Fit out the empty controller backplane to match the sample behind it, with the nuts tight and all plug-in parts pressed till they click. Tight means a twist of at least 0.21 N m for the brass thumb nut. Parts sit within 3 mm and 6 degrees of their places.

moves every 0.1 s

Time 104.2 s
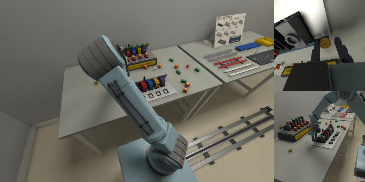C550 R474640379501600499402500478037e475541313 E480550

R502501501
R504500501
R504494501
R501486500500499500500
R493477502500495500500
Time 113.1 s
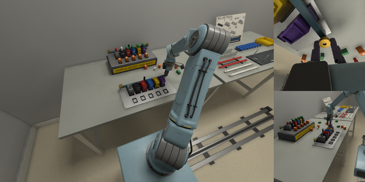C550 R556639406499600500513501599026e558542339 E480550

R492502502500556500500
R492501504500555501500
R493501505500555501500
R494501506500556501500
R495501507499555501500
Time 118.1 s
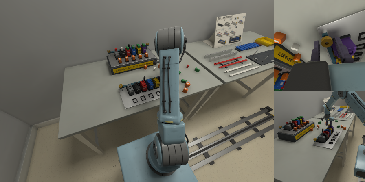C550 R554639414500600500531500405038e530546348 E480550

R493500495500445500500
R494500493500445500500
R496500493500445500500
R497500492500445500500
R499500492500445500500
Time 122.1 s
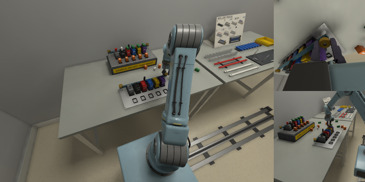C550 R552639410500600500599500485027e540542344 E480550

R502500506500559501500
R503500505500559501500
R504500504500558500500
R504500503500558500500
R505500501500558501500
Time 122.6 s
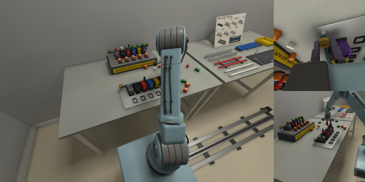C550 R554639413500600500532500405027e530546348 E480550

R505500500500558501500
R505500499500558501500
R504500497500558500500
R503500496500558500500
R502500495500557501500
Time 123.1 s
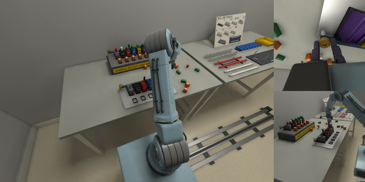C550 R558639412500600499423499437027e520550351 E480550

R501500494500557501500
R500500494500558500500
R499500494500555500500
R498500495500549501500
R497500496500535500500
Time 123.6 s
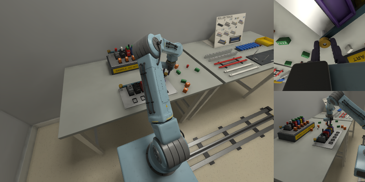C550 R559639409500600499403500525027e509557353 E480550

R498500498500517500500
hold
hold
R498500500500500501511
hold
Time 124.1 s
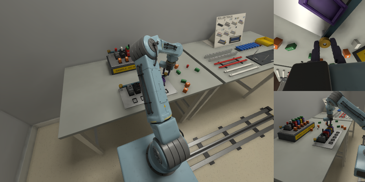C550 R559639408499600499412500547028e507558354 E480550

hold
hold
R499500501500497500500
R501500502500484500500
R503500504500467501500
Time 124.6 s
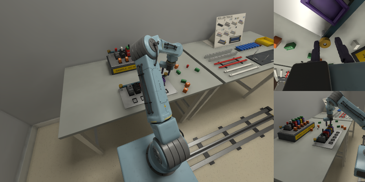C550 R559639408500600499408500539038e508557354 E480550

R503500506500454501500
R501500507500446500500
R498499508501441500500
R497499508501442500500
R495500507500442500500
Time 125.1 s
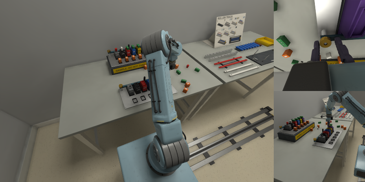C550 R559639412500600500417499444038e520551351 E480550

R493500506500443500500
R492500504500443500500
R492500502500443500500
R491500500500442500500
R491500499500442500500
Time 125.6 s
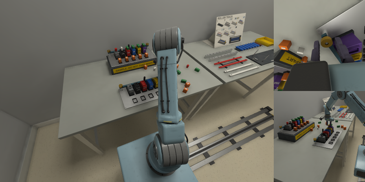C550 R555640414500600500500500400038e529547348 E480550

R492500496500442500500
R493500495500443500500
R494499493500443500500
R496500492500442500500
R498500492500443500500
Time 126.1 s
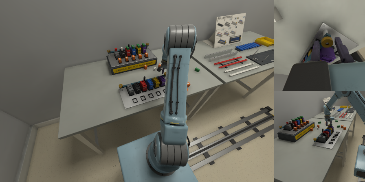C550 R551639411499600499593501464038e538543344 E480550

R499500492501442500500
R501500491501442500500
R504500491500443500500
R505500493500442500500
R506500494500443500500
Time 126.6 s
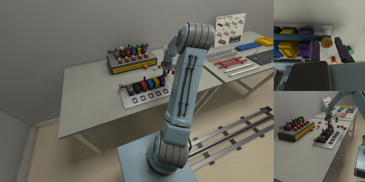C550 R552639407499600499575501566038e549541340 E480550

R507500495500443500500
R508501497500444500500
R509501499501446500500
R509500500501445500500
R508500502500446500500
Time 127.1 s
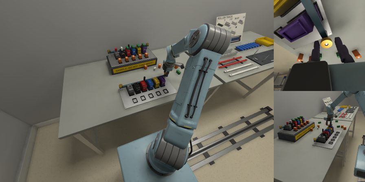C550 R557639405499600500480500598038e560542338 E480550

R507500504500447500500
R505500506500450500500
R502500507500455500500
R500501506500468500462e513509502
R500500503500485500500e508505501
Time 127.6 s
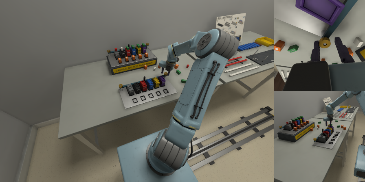C550 R559639408500600499413500549038e568546339 E480550

hold
R499500501500500500500
hold
hold
hold
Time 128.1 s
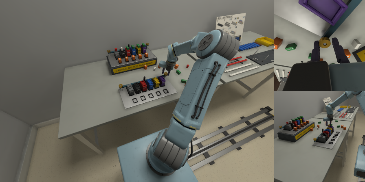C550 R559639408500600499411500546027e569547339 E480550

hold
hold
hold
R499500500500509501500
R498500498500525501500
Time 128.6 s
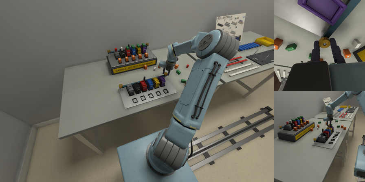C550 R559639408499600499412500547026e569547339 E480550

R496500497500540500500
R495500496500548500500
R494500497500552500500
R493500498500554500500
R492500499500556500500
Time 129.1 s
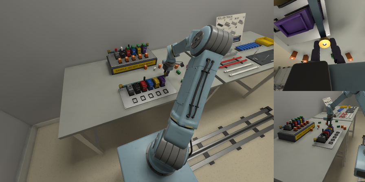C550 R557639407499600499474500597026e560543339 E480550

R492500500500556500500
R492500502500556500500
R493500503500556500500
R493500504500557500500
R494500506500559501500
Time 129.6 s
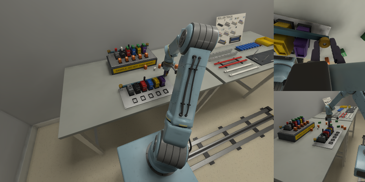C550 R554640407499600500570501571026e549541341 E480550

R495500507500559501500
R497500507500558501500
R498500507499559501500
R499500507499559501500
R501500507500558500500
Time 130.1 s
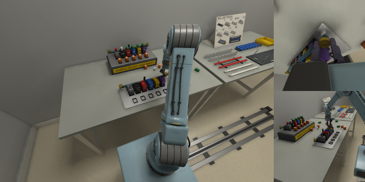C550 R553640410499600500591500460026e538543344 E480550

R502500506500559500500
R503500505500558500500
R504500504500559501500
R505500503500558501500
R505500501500559500500
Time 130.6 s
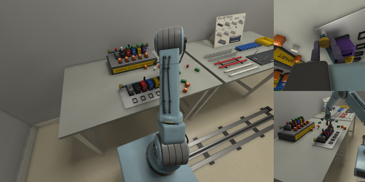C550 R555640413500600499506500400026e529547348 E480550

R505500500500558500500
R505500498500558500500
R504500497500558500500
R503500496500558500500
R502500495500558501500
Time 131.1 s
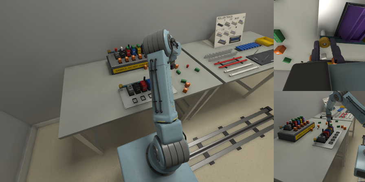C550 R558640411500600499415499448026e518551351 E480550

R501500494500559501500
R500500494500557500500
R498500494500549500500
R498500495500540500500
R498500497500522500500
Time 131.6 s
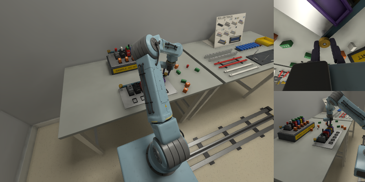C550 R559640408499600499409500541026e508557354 E480550

R498500499500507500500
hold
hold
R499500500500500500512
hold
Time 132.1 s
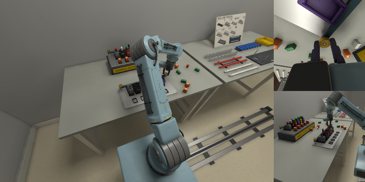C550 R559640408499600500412500547028e507558354 E480550

hold
hold
R499500500500495501500
R501500502500480501500
R503500504500464500500
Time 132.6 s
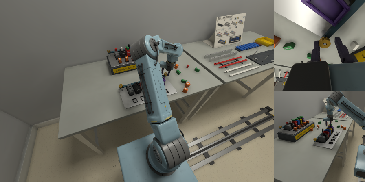C550 R559640408499600499409500542038e509557354 E480550

R503500506500452500500
R501500507500445500500
R498500508500443500500
R496500509500441500500
R495500507500442500500
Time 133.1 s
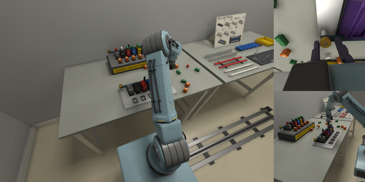C550 R559640412500600499414499450038e520551352 E480550

R493499505500443500500
R491500503500442500500
R492500502500443500500
R492500500500443500500
R491499498500442500500
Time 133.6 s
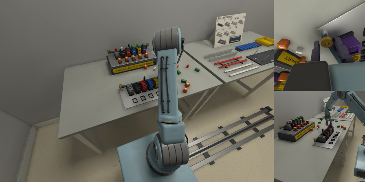C550 R555640414500600500516500401038e529547349 E480550

R492500496500442500500
R493500495500443500500
R495500493500442500500
R496500492500443500500
R498500492500443500500
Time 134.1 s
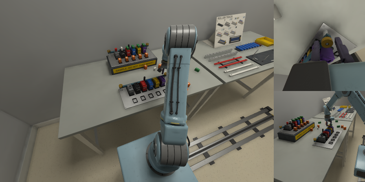C550 R551640411499600500595501468038e538543344 E480550

R500500491500443500500
R502500491500442500500
R504500492500442500500
R505500493500442500500
R506500494501442500500e526500492
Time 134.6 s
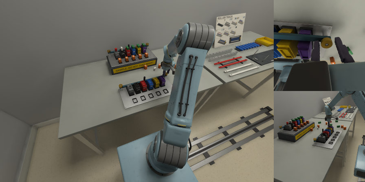C550 R552640406499600499572501569038e549541340 E480550

R508500495501443500500e526502494
R509501497500444500500
R508500500500446500500
R508500501500446500500
R508500503500446500500
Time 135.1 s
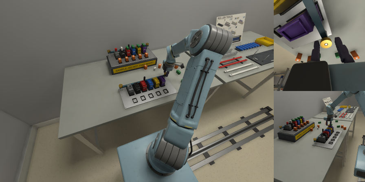C550 R557640405499600499476500597038e561543338 E480550

R507501504500446500500
R505500505500451500500
R502500507500456500462
R500500506500471500500
R500501502500488500500
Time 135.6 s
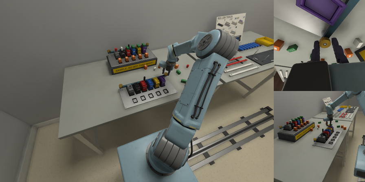C550 R559640408500600499412500548027e569547339 E480550

hold
R499501500500500501500
hold
hold
R498501499500512500500
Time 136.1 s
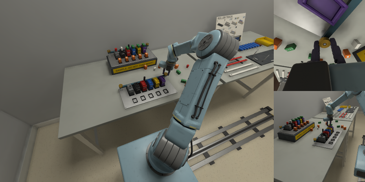C550 R559640408499600499411500546026e569547339 E480550

R497501497500529500500
R496501497500543500500
R494501496500551500500
R493500497500554500500
R493500498500555500500
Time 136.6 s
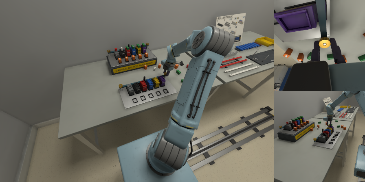C550 R557640407499600499469500595026e562543339 E480550

R492500500500555500500
R492500501500556501500
R492500502500556501500
R493500504500557500500
R493500505499558500500
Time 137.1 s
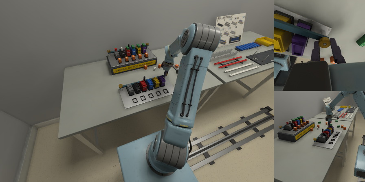C550 R554640407499600500567501574026e551541340 E480550

R494500506500558501500
R495500507500559501500
R497500507500558500500
R498500508500558500500
R500500508500559500500
